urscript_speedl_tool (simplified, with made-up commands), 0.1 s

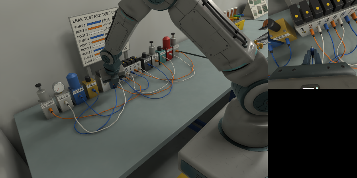R -157 432 756, -16 90 40, 92 0 38, 12. Base. Camera 1353, -6 52 85, 99 12 0

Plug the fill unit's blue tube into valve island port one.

speedl(in_tool([0.100, -0.027, 0.097, 0.44, -0.06, -0.75]), a=5)
rq_move(255)
set_base([0.000, 0.000, 0.00])
